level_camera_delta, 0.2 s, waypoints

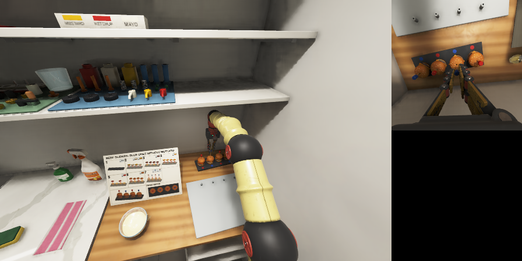R 115 668 710, 0 100 0, -99 0 -11, 12. Base. Camera 807, 0 57 82, 100 0 0

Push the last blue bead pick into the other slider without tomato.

R500506500500500500495 B500499500
